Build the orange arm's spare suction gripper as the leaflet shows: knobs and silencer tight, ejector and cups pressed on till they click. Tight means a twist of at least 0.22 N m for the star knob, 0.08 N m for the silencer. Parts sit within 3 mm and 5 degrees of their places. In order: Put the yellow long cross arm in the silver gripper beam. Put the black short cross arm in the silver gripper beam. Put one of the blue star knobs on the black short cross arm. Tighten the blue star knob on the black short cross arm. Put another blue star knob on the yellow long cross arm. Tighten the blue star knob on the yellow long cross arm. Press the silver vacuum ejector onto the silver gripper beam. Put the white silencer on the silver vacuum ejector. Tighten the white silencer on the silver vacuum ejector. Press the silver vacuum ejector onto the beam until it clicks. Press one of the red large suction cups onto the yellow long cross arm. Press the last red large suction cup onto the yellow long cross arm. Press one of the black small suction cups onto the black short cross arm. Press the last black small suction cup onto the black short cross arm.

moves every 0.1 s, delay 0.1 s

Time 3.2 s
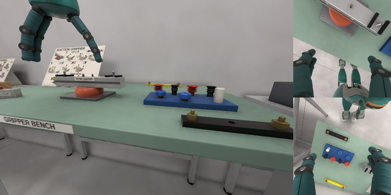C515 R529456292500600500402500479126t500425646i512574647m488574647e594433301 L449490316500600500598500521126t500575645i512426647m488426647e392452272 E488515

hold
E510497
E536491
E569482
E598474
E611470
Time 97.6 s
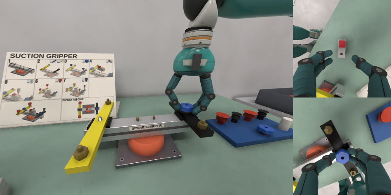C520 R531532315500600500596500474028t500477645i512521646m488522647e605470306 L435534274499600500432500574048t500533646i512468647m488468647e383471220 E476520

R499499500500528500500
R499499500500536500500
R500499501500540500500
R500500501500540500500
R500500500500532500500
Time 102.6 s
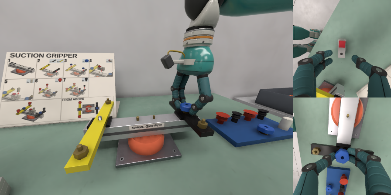C520 R531531315499600500472500596028t500477645i512521646m488522647e606467306 L435534274499600500432500574048t500533646i512468647m488468647e383471220 E476520

R500499500500523500500
R500499500500513500500
hold
hold
hold
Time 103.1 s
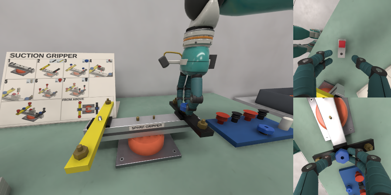C520 R531532315499600500508500600028t500477645i512521646m488522647e606466306 L435534274499600500432500574048t500533646i512468647m488468647e383471220 E476520

hold
hold
R500498500
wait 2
R500498500500508500500
R500498500500518500500
R500498500500529500500
R500499501500537500500
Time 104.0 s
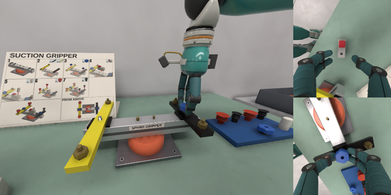C520 R531532315499600500521500598028t500477645i512521647m488522647e606466306 L435534274499600500432500574048t500533646i512468647m488468647e383471220 E476520

R500499501500540500500
R500498501500539500500
R500498501500532500500
R500498501500524500500
R500498500500514500500
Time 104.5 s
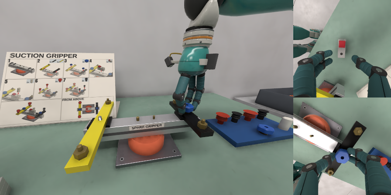C520 R531531315499600500579500561027t500477645i512520646m488522647e605467306 L435534274499600500432500574048t500533646i512468647m488468647e383471220 E476520

hold
hold
Rt500508497i500495498m500494498
Rt500503499i500498499m500498499
Rt500499500i500501500m500501500
R500499500t500498500i500502500m500502500
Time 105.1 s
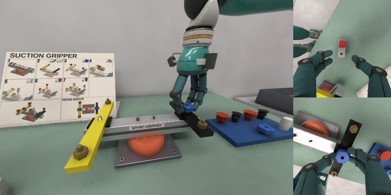C520 R531531315499600500584500555029t500476645i512521647m488523647e605467306 L435534274499600500432500574048t500533646i512468647m488468647e383471220 E476520

Rt500497500i500503500m500503500
Rt500496500i500504500m500504500
Rt500495500i500507500m500505500
Rt500497500
hold
hold
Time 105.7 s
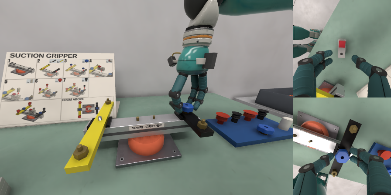C520 R531531315500600500584500555041t500470646i512528647m488528647e605467306 L435534274499600500432500574048t500533646i512468647m488468647e383471220 E476520

R500500500500498500500
R500500500500489500500e499496500
R501500500500477500500
R501500500500463500500
R501500499500452500500
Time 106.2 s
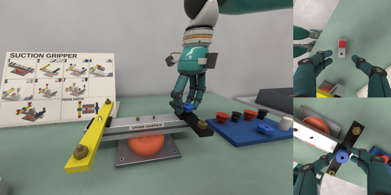C520 R531531315500600500573500568042t500470646i512529647m488529647e605466306 L435534274499600500432500574048t500533646i512468647m488468647e383471220 E476520

R501500500500447500500
R501500500500447500500
R500499500500446500500
R500499500500446500500e499498500
R500500500500446500500
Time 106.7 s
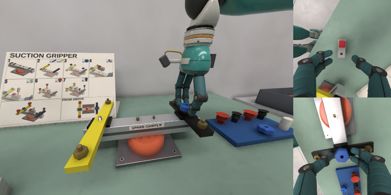C520 R532531315500600500477500597042t500470646i512529647m488529647e606467306 L435534274499600500432500574048t500533646i512468647m488468647e383471220 E476520

R500500500500446500500
R501501500500446500500
R501500501500448500500
R500500501500458500500
R500500500500469500500
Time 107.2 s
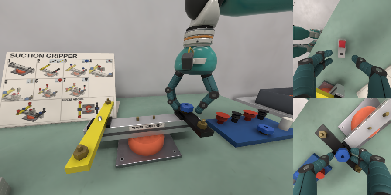C520 R532531315500600500410500543042t500470646i512529647m488529647e606467306 L435534274499600500432500574048t500533646i512468647m488468647e383471220 E476520

R500500500500483500500e500497500
hold
hold
hold
hold
hold
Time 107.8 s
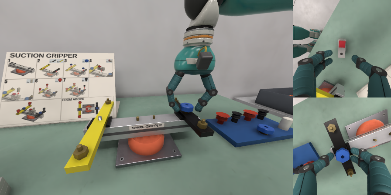C520 R532531315500600499401500515042t500470646i512529647m488529647e606467306 L435534274499600500432500574048t500533646i512468647m488468647e383471220 E476520

hold
R500501500
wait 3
Rt500505500i500495500m500494500
hold
Rt500505500i500495500
Rt500505500i500495500m500494500
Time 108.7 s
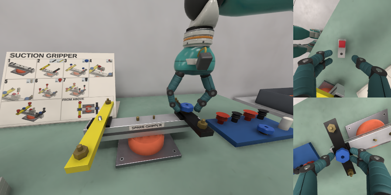C520 R532531315500600499401500515034t500474646i512525647m488524647e606467306 L435534274499600500432500574048t500533646i512468647m488468647e383471220 E476520

Rt500505500i500495500m500494500
Rt500501500i500499500m500499500
Rt500510497i500493498m500493498
Rt500519492i500486495m500485494
Rt500526488i500480493m500480492
hold
Rt500525489i500480493m500480493
Ri500479493
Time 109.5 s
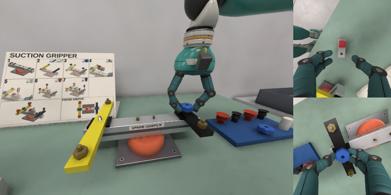C520 R532532315500600500401500515026t500478645i512522646m488520646e606467306 L435534274499600500432500574048t500533646i512468647m488468647e383471220 E476520

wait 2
R499499500500501500500
R499499499500504500500
R499499499500507500500
R499500500500509500500
R499500500500511500500
R499500500500513500500
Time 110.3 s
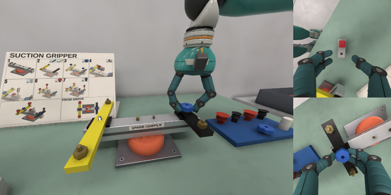C520 R532532315500600499403500525026t500478645i512522646m488521646e606467306 L435534274499600500432500574048t500533646i512468647m488468647e383471220 E476520

R499500500500512500500
R499500500500509500500
R499500501500506500500
hold
hold
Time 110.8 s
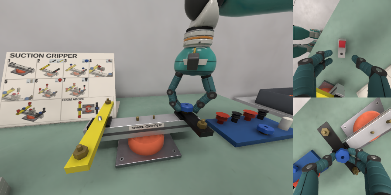C520 R532532315500600499408500540026t500478645i512521646m488521646e606467306 L435534274499600500432500574048t500533646i512468647m488468647e383471220 E476520

R499499501500503500500
R499499500500506500500
R499499500501510500500
R500499500501512500500
R500499500500513500500
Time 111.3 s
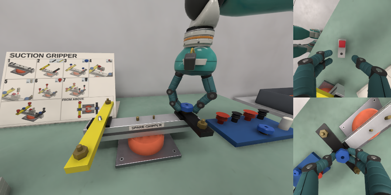C520 R532532315500600500412500548026t500478645i512521646m488521647e606467306 L435534274499600500432500574048t500533646i512468647m488468647e383471220 E476520

R499499501500513500500
R500499501500511500500
R500499501500508500500i500483493m500480492
hold
hold
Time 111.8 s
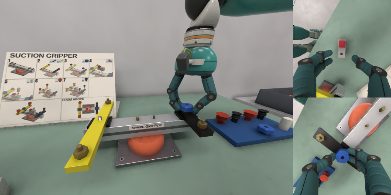C520 R532532315499600500421500561026t500478645i512520646m488521647e606467306 L435534274499600500432500574048t500533646i512468647m488468647e383471220 E476520

R500499501500504500500
R500499501500507500500
R500499501500510500500
R500499501500512500500
R500499501500513499500
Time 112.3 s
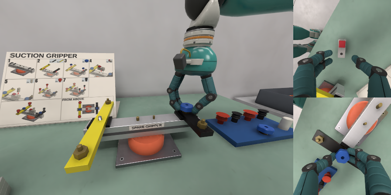C520 R532532315499600499427500568026t500478645i512520646m488521647e606467306 L435534274499600500432500574048t500533646i512468647m488468647e383471220 E476520

R500499501500513499500
R501499502500511500500
R501499502501509500500
R501499502501506500500
R501499502500504500500
